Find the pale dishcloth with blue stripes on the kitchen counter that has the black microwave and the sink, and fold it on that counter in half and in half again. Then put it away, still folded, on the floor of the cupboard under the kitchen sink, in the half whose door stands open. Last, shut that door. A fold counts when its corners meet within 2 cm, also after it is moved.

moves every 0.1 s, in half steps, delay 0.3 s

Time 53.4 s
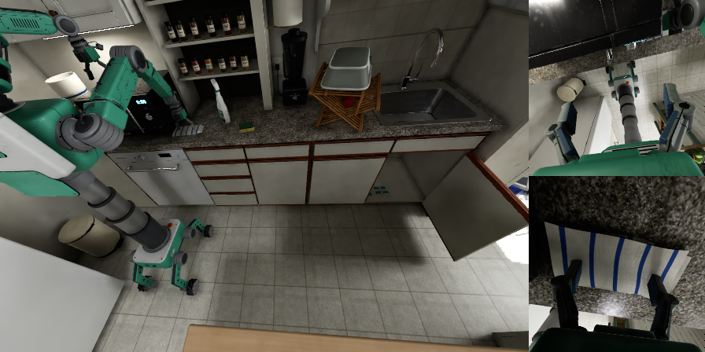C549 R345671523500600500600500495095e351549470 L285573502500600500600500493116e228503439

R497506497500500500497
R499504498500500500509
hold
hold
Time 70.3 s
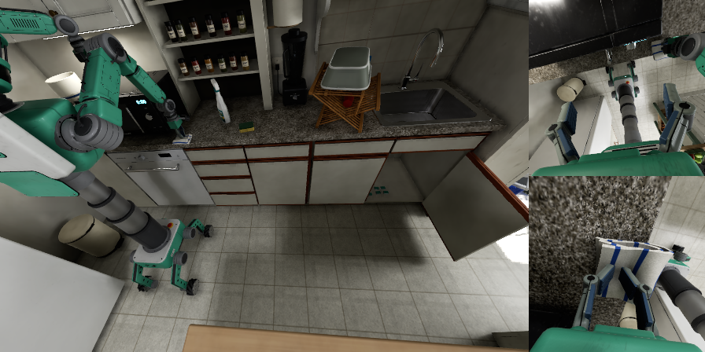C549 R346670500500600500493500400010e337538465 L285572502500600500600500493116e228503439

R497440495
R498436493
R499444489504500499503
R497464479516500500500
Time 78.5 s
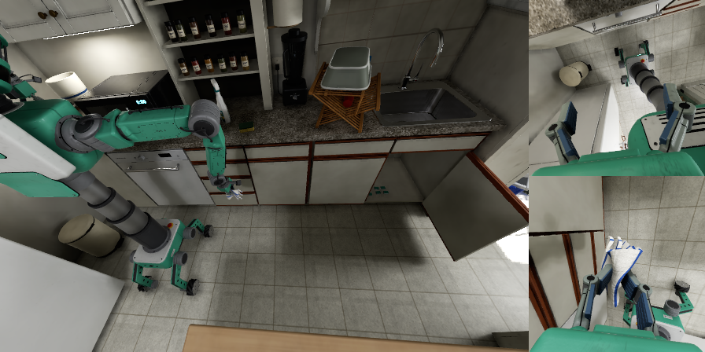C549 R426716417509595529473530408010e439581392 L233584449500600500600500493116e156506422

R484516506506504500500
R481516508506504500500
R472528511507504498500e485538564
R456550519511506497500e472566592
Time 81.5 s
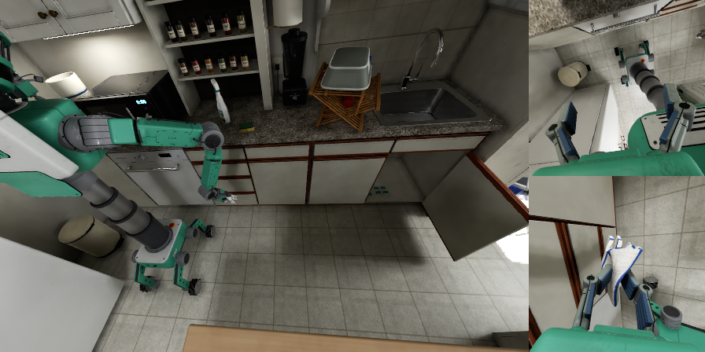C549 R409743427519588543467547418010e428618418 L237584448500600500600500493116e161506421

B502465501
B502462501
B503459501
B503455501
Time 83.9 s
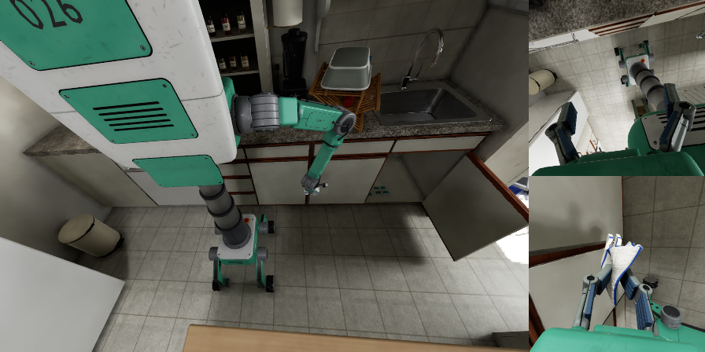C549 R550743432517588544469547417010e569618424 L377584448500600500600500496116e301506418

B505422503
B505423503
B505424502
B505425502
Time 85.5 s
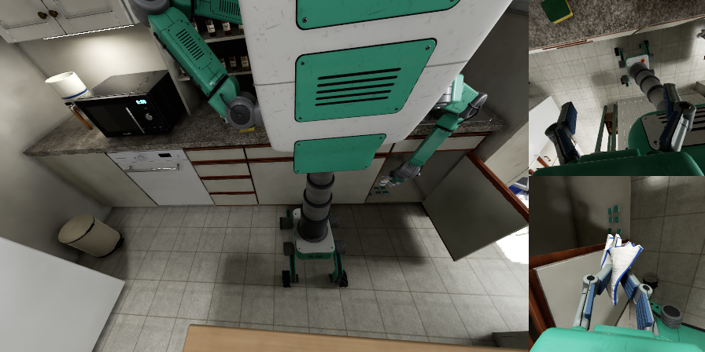C549 R674744440515588544471547417010e692618433 L501583451500600500600500499116e425507419

B503451502
B503455502
B503458501
B502461501
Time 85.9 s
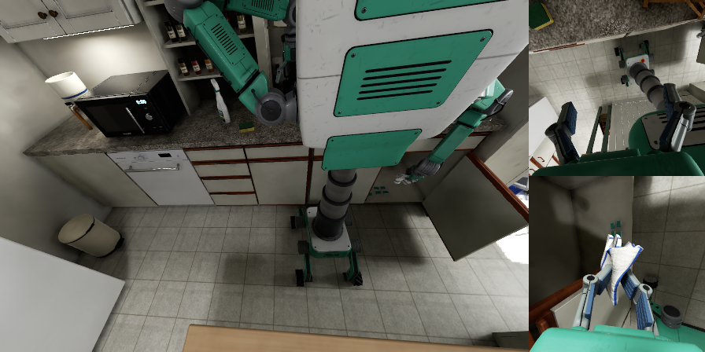C549 R697744443515588545472547416010e716618436 L524584453500600500600500500116e448507420

B502465501
B502468501
B502471501
B502475501
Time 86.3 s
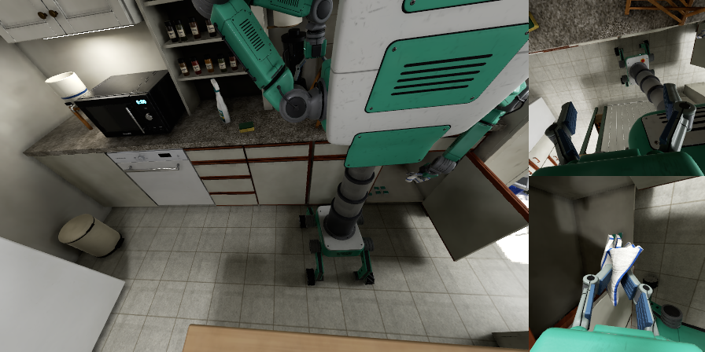C549 R715744444515588545472547416010e734617437 L542584453500600500600500500116e466507421

B501479501
B501483501
B501487501
B501491500
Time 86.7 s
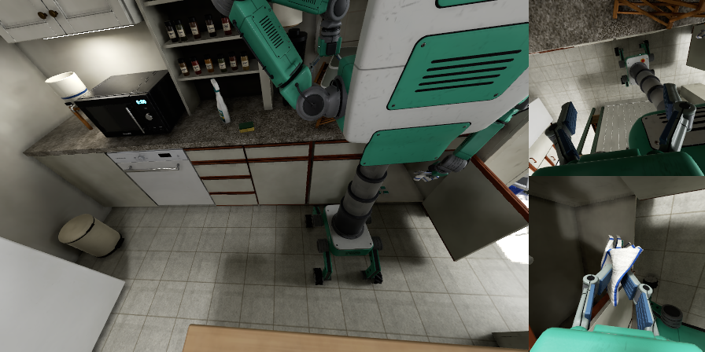C549 R727744445515588545472547416010e746617439 L554584454500600500600500501116e478507421

B500495500
hold
hold
hold
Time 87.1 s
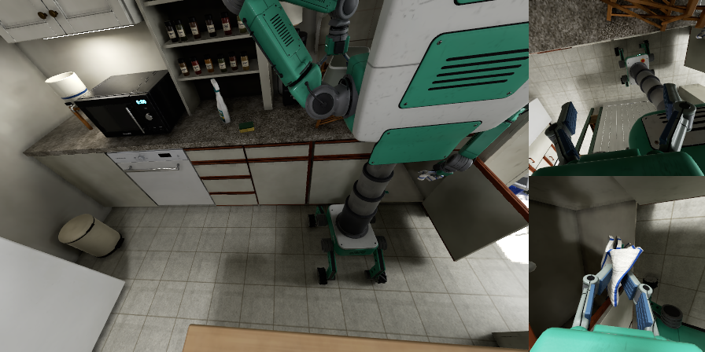C549 R733744446515588545473547416010e752617439 L560583454500600500600500501116e484507421

hold
hold
hold
hold
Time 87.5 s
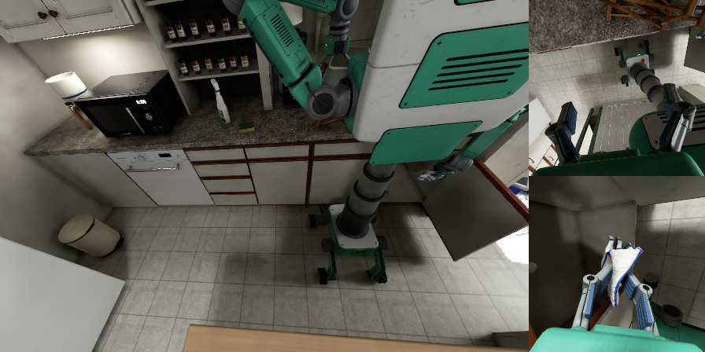C549 R733743446515588545473547416010e752618439 L560584454500600500600500501116e484507421

hold
hold
hold
hold
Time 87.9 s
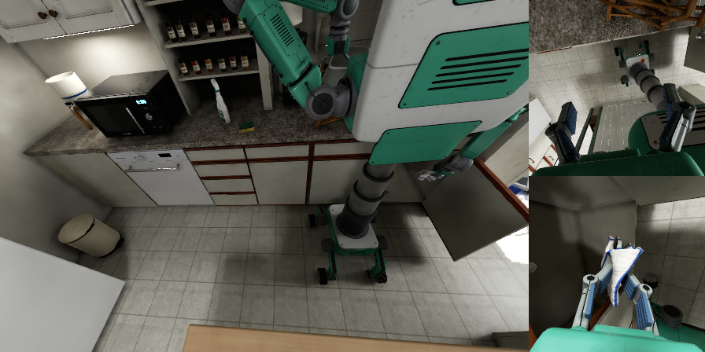C549 R733744446515588545473547416010e752618439 L560584454500600500600500501116e485506421

R498500499 L497502497
R498508499e500512500 L497510497e501512502
R498516499e500520500 L497516497e501520502
R499520498e502526501 L497522497e502528501
R499526498e502530501 L499528498e502532501
R499534498e500538500 L499536498e501538502
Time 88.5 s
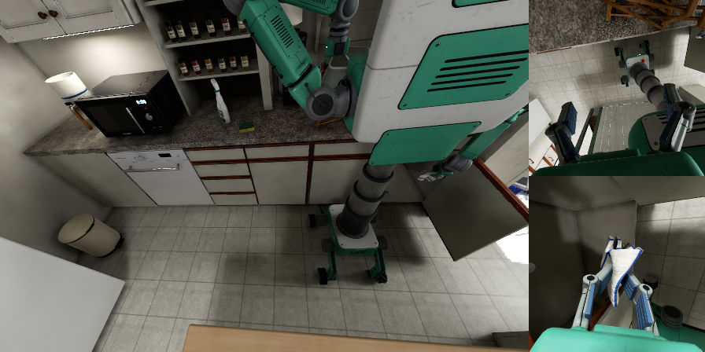C549 R733745446515588545473547416010e752619439 L560585454500600500600500501116e485507421

R500540500e498542499 L499540498e501540502
R500544500e496548501 L497546497e503540505
R499546498e495548503 L497548497e503540505
R499542498e498546501 L497544497e503540503
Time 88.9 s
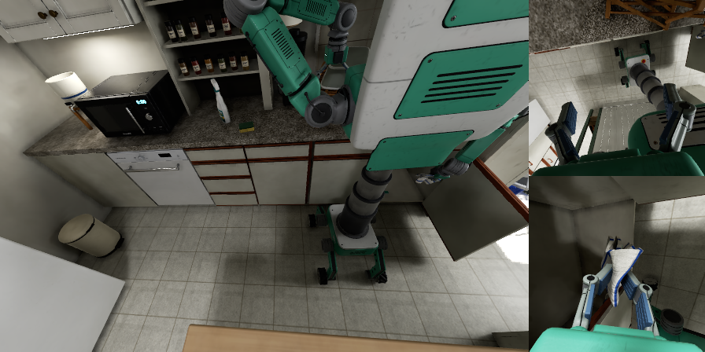C549 R733753446515588545473547416010e752625439 L560592454500600500600500501116e485514421

R498540499e498544499 L496542499e501542502
R498540499e500542500 L499540498e501542502
R498538499e500542500 L499540498e501542502
R500538500e500542500 L499540498e502542501
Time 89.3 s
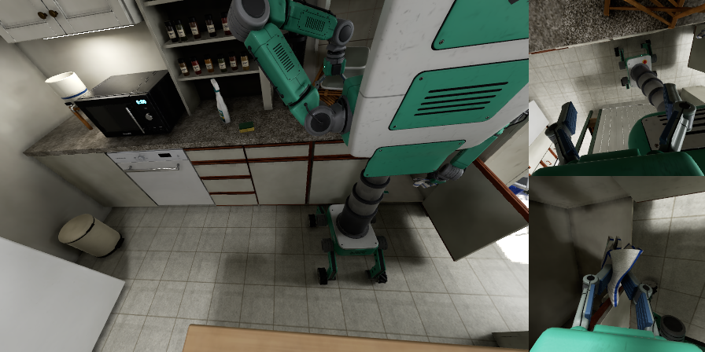C549 R733763446515588545473547416010e751635440 L560603454500600500600500501116e485523422

R500538500e500542500 L497540497e502542501
R500538500e500542500 L497538497e502542501
R498538499e500542500 L498540499e501542502
R498538499e500542500 L498538499e501542502
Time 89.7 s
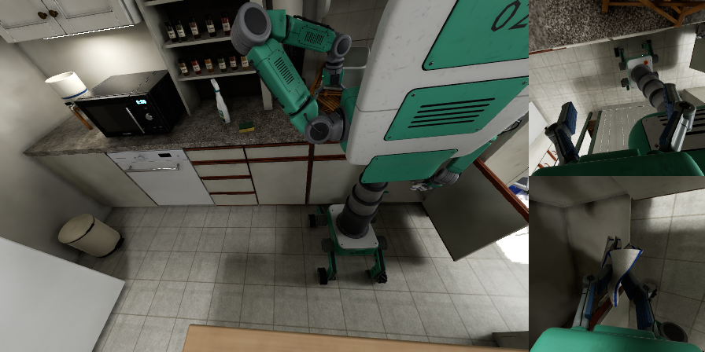C549 R733772446515588545473547416010e751644440 L560612454500600500600500501116e485532422

R498536499e500540500 L499538498e501542502
R501538498e499542502 L497540497e501542502
R501538498e500542500 L497540497e501542502
R498538499e500542500 L499540498e501542502
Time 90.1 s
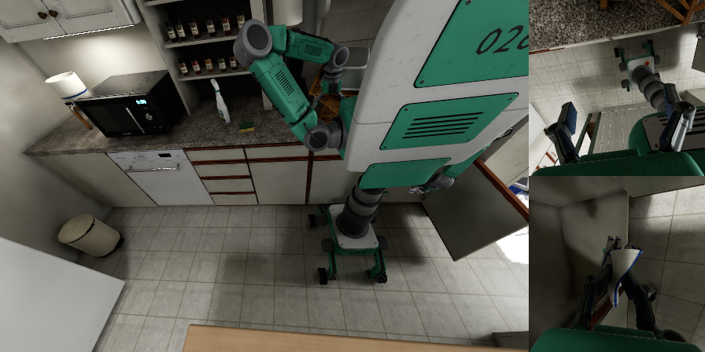C549 R733781446515588545473547416010e751653440 L560621454500600500600500501116e485541422

R498536499e500542500 L499538498e502542501
R500540500e500544500 L499542498e502542501
R501540498e500544500 L499540498e501544502
R499542498e498546499 L497542497e501544502
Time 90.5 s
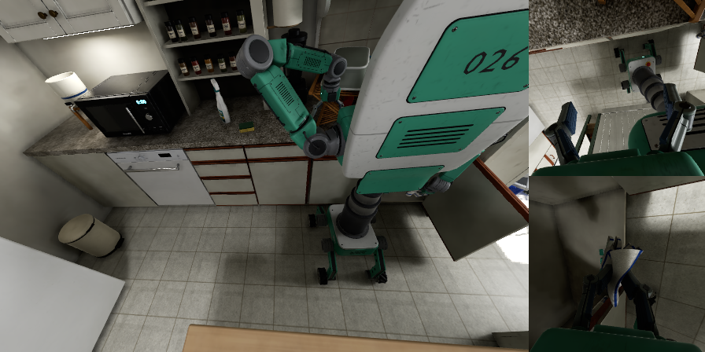C549 R733790446515588545473547416010e751662440 L560630454500600500600500501116e485550422

R498540499e500544500 L496540499e499542502
R500538500e500542500 L497540497e502542501
R500538500e499542502 L499540498e501542502
R500538500e500542500 L499540498e501542502
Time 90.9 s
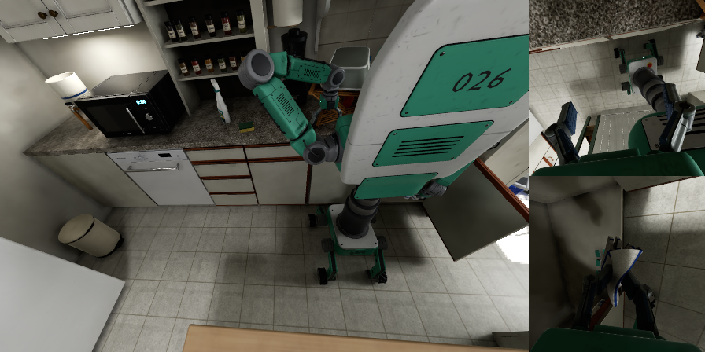C549 R733799446515588545473547416010e751672440 L560639454500600500600500501116e485559422

R498540499e500544500 L498540499e501542502
R498540499e500544500 L499542498e501542502
R498540499e499544502 L499542498e501542502
R500538500e500542500 L499540498e502542501
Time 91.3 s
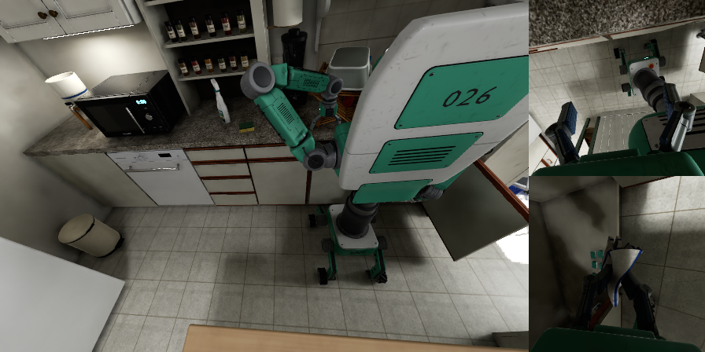C549 R733808446515588545473547416010e751681440 L560648454500600500600500501116e485568422

R500538500e500542500 L498538499e502542501
R501536498e502540501 L499538498e500542500
R501538498e500542500 L499540498e499544502
R500540500e500544500 L497542497e499544502
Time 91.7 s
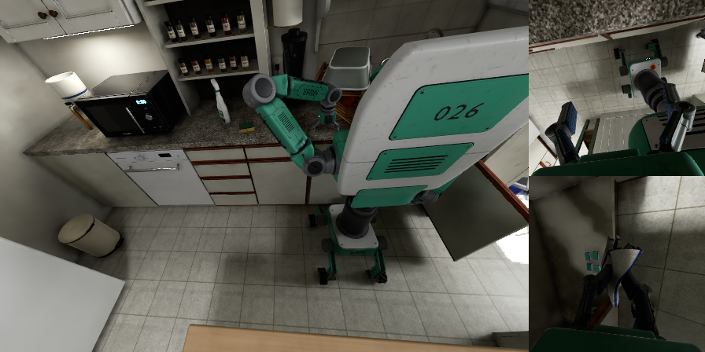C549 R733817446515588545473547416010e751690440 L560657454500600500600500501116e486577422

R498542499e498546499 L496544499e501542502
R498540499e500544500 L498540499e501540502
R500538500e500542500 L499538498e501540502
R500536500e500540500 L499538498e502540501
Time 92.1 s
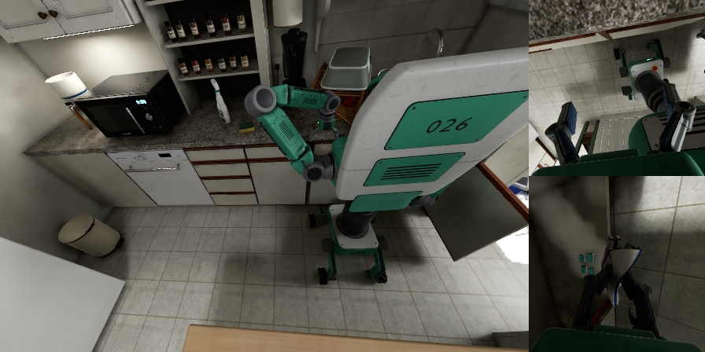C549 R733826446515588545473547416010e751699440 L560666454500600500600500501116e485586422

R500532500e502536501 L499536498e500540500
R500526500e504532499 L499528498e499542498
R500520500e507526498 L499520498e499536498
R499514498e502520499 L499514498e500524500
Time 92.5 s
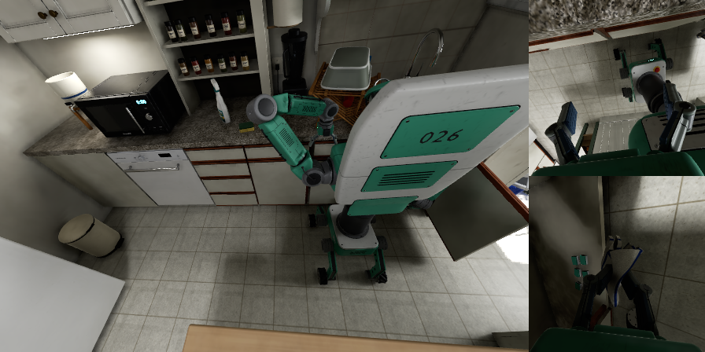C549 R733835446515588545473547416010e751708440 L560675454500600500600500501116e485595422

R498506499e500512500 L498508499e501510502
R500502500 L498504499
hold
hold
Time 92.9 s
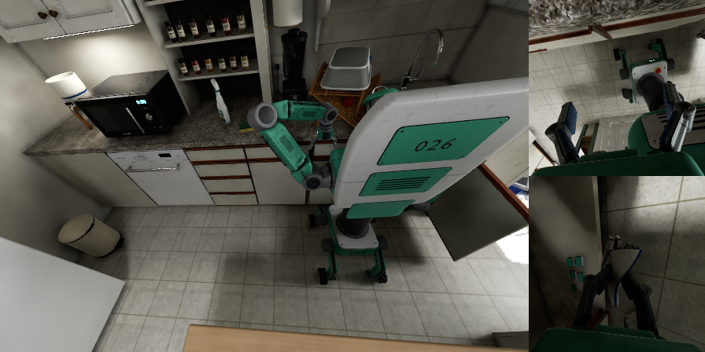C549 R733839446515588545473547416010e752713439 L560679454500600500600500501116e485602421

hold
hold
hold
R501496504
R508498525505504497500
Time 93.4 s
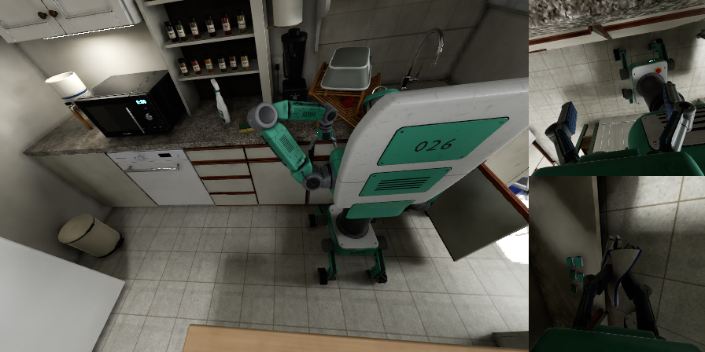C549 R733840446515588545473547416010e752714439 L560680454500600500600500501116e485603421

R521498561510510494500e503498497
R536494600515518491500e506498491
R553484621517524490500e507498489
R557476622519524492500e506494491
R554474601516522496500e506494493
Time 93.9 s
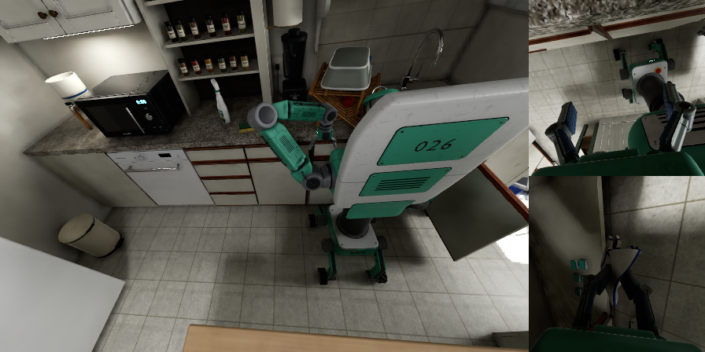C549 R735840452518587547471550418010e752714439 L560680454500600500600500501116e485603421

R537478565511516497500e503498495
R517486529507508498500
hold
hold
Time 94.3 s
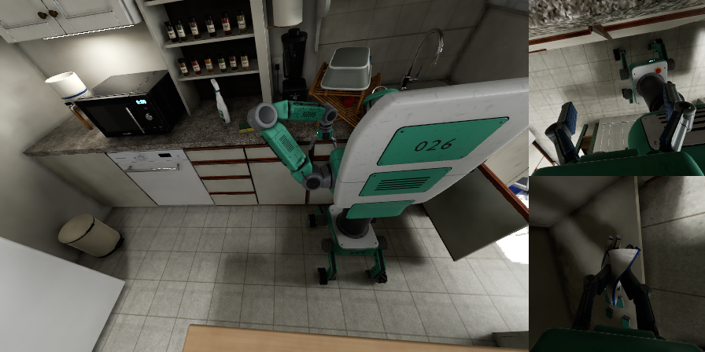C549 R746837476530580552461560430010e754712438 L560680454500600500600500501116e485603421

R498498499502502501500
hold
R498496499
hold
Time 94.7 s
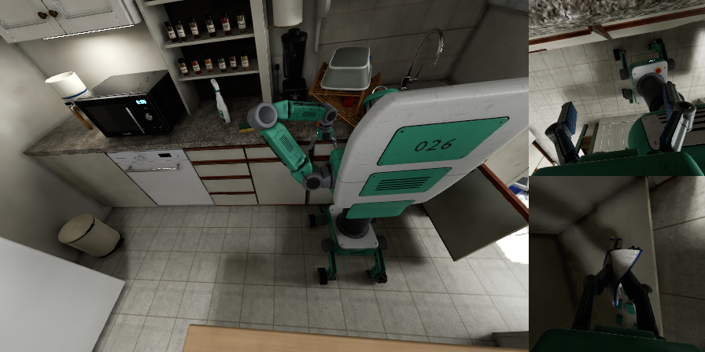C549 R749835480532579552459562433010e754712437 L560680454500600500600500501116e485603421

hold
hold
hold
hold
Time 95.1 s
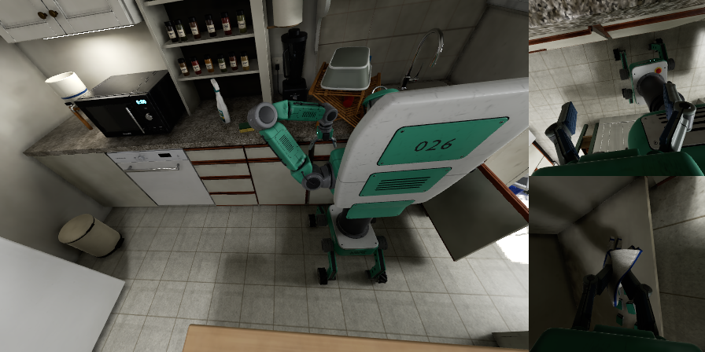C549 R749836480532579552459562433010e754712437 L560680454500600500600500501116e485603421

R512500518504502499500
R525504540
R538506561507502498500
R544508576509502496500
R551510583510502494500
R551510583510500494500
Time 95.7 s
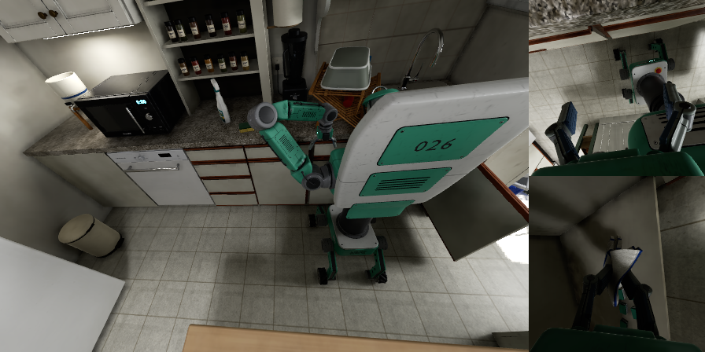C549 R751837484533578553459563434010e753713439 L560680454500600500600500501116e485603421

R551508582510500494500
R547510581510502494500
R541514573510502494500
R533520556510500494500
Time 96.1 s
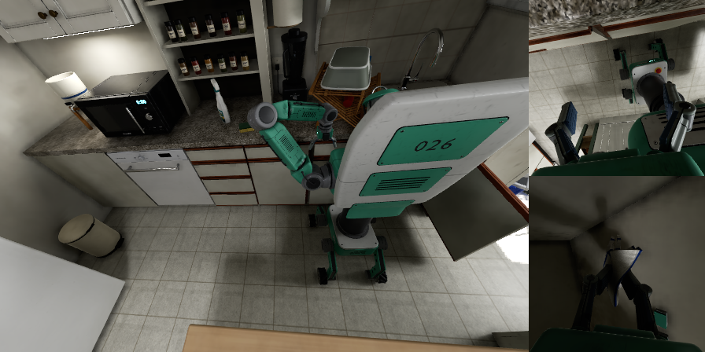C549 R763840503536573558461568438010e746719444 L560680454500600500600500501116e485603421

R516526525
R499530498
R487526478
R481520470505502497500
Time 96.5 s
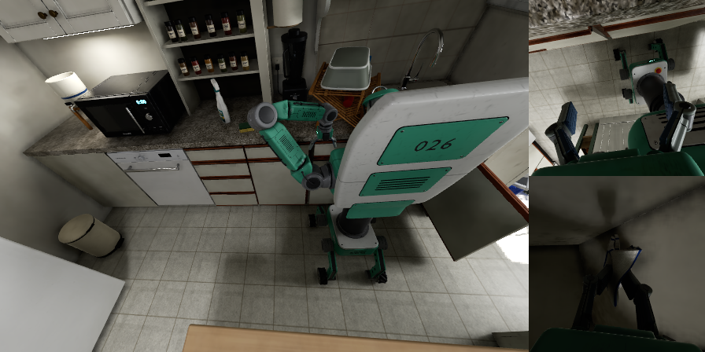C549 R771844517538569562463573442010e734731447 L560680454500600500600500501116e485603421

R478512465
R475510462505500497500
R479508463
R477510463505500497500
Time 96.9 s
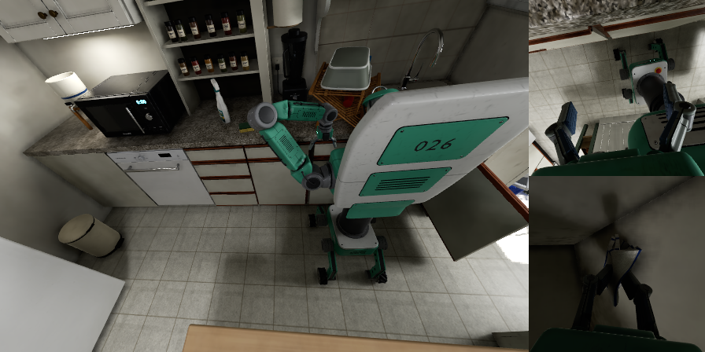C549 R769850513539568563463574443010e727739444 L560680454500600500600500501116e485603421

R479508463505500497500
R477510463505500497500
R478512467505500497500
R479516470505500495500
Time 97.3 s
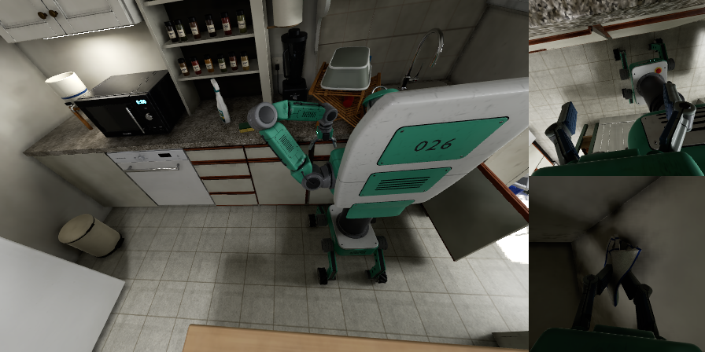C549 R764853505540566564464575445010e730739442 L560680454500600500600500501116e485603421

R482516473507500496500
R486516476510500494500
R488514482
R491510487505500495500
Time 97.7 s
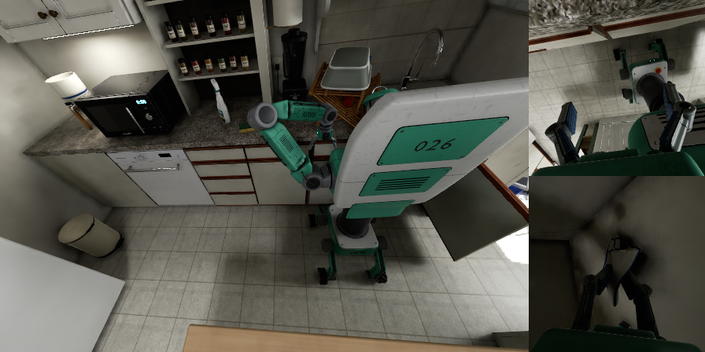C549 R759857499541563566466578447010e728741439 L560680454500600500600500501116e485603421

R496504493
hold
hold
hold
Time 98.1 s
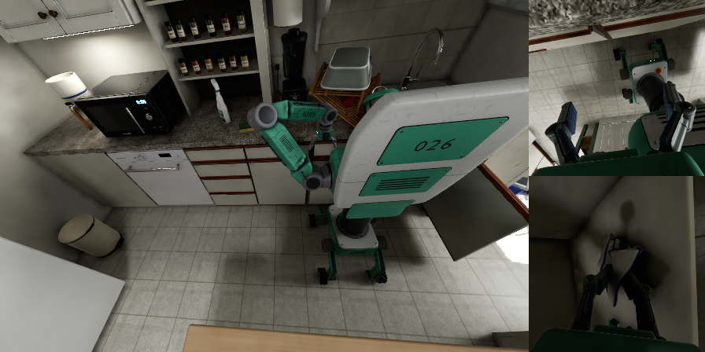C549 R757861495542559569468581450010e723747436 L560680454500600500600500501116e485603421

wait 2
R499494502
R501494502
hold
R500496500
hold
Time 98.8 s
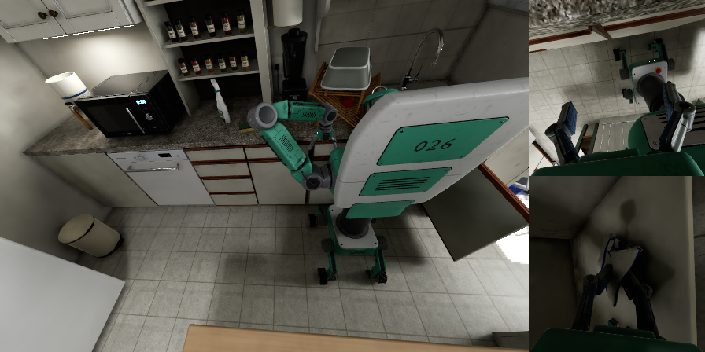C549 R757861495543559569469581450010e722748435 L560680454500600500600500501116e485603421

R498496499500500500510
R500496500500500500509
hold
hold
R499496498500500500509
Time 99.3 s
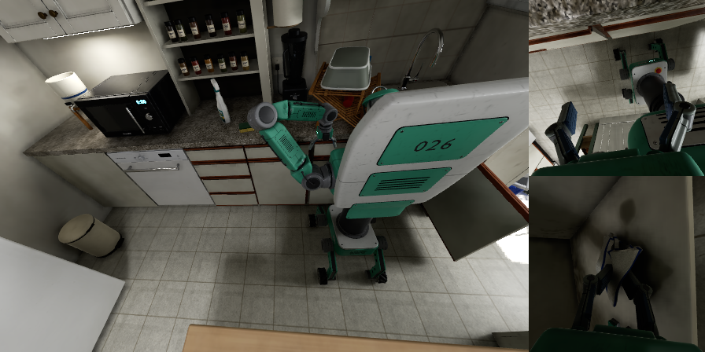C549 R757861495542559568468580450010e722748435 L560680454500600500600500501116e485603421

hold
hold
hold
hold
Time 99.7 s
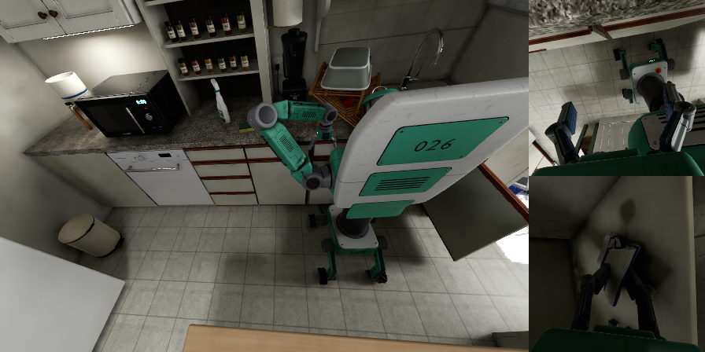C549 R757861495542559568468580450020e722748435 L560680454500600500600500501116e485603421

hold
R500496500500500500490
R500496500500500500490
R500496500500500500490
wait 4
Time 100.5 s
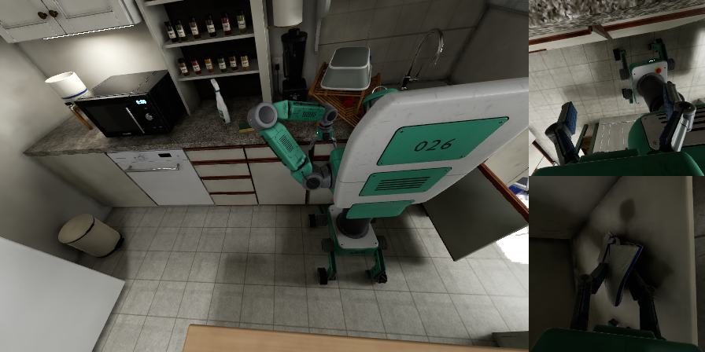C549 R757861495542559568468580450030e722748435 L560680454500600500600500501116e485603421

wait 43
R498494499502500501497
hold
hold
R500496500
hold
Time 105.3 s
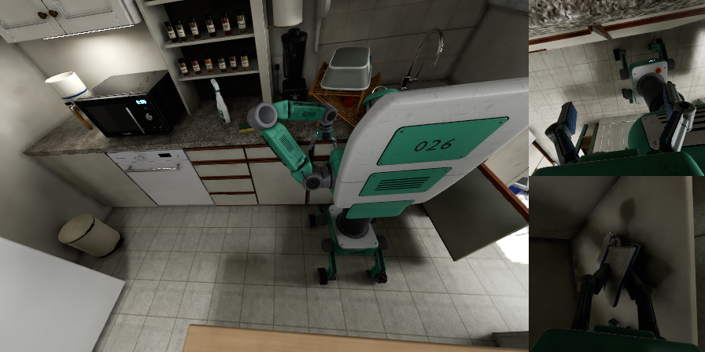C549 R757861495542559569468581450020e722748435 L560680454500600500600500501116e485603421

hold
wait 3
R500490500498500499500
R501480498
R501468498496500501500e553460510
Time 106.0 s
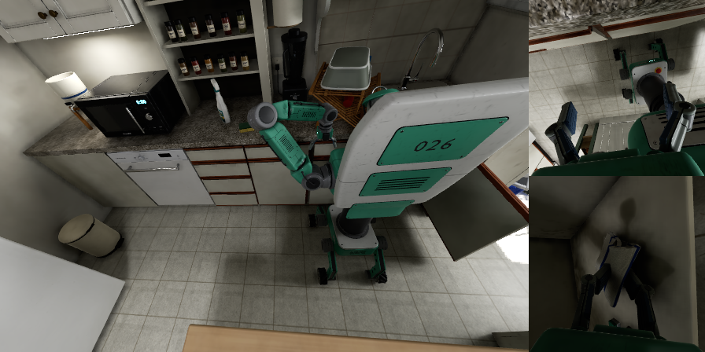C549 R757861495542559569468581450017e722748435 L560680454500600500600500501116e485603421

R501462498493500504500
R503458505493498504500
R506462510490498506500
R511466520488500507500
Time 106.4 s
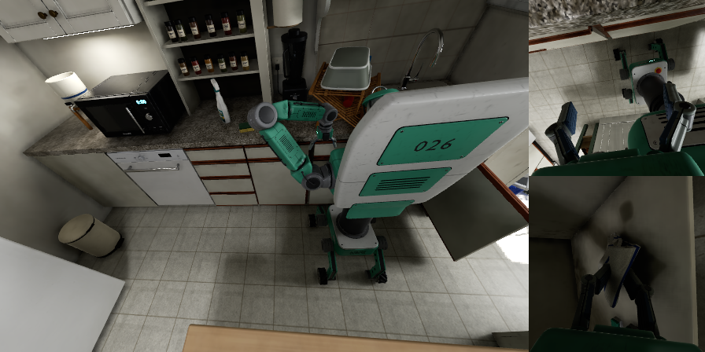C549 R757858495542561567468580449017e728743437 L560680454500600500600500501116e485603421

R519468530488500507500
R522470535488498507500
R522472535487500509500
R519474532488500507500
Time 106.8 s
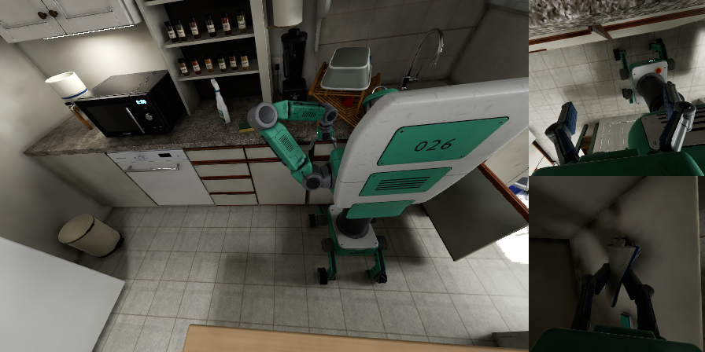C549 R759850497539567563465574443017e738732440 L560680454500600500600500501116e485603421

R514480524490500506500
R509486515
hold
hold
